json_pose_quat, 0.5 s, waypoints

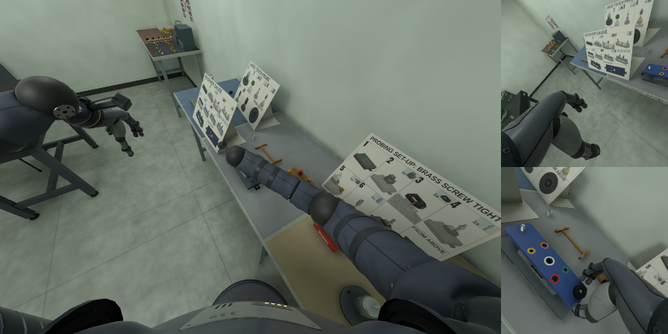R 593 -16 87, 0 0 -100, 72 -69 0, 44, tips 14 17 125, 24 76 126, 6 76 126, -10 41 64, -22 40 57. L 518 360 333, 0 0 -100, -99 -17 0, 73, tips 15 -3 125, 24 -91 126, 6 -91 126, -10 -40 66, -21 -39 59. Base. Head 0 50. Camera 127 0 678, 64 0 -77, 0 -100 0
{"right": {"position": [0.593, -0.016, 0.087], "rotation": [0.000, -0.919, -0.394, -0.003], "gripper": 0.044, "thumb": [0.014, 0.017, 0.125], "index": [0.024, 0.076, 0.126], "middle": [0.006, 0.076, 0.126], "ring": [-0.010, 0.041, 0.064], "little": [-0.022, 0.040, 0.057]}, "left": {"position": [0.518, 0.360, 0.333], "rotation": [0.002, 0.765, -0.644, 0.001], "gripper": 0.073, "thumb": [0.015, -0.003, 0.125], "index": [0.024, -0.091, 0.126], "middle": [0.006, -0.091, 0.126], "ring": [-0.010, -0.040, 0.066], "little": [-0.021, -0.039, 0.059]}, "base": [0.000, 0.000, 0.000], "head": [-0.001, 0.871]}

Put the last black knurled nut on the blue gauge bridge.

{"right": {"position": [0.596, -0.032, 0.200], "rotation": [0.001, -0.923, -0.385, -0.005], "gripper": 0.049, "thumb": [0.015, 0.014, 0.125], "index": [0.024, 0.079, 0.126], "middle": [0.006, 0.079, 0.126], "ring": [-0.010, 0.040, 0.066], "little": [-0.021, 0.040, 0.059]}, "left": {"index": [0.024, -0.092, 0.126], "middle": [0.006, -0.092, 0.126]}}
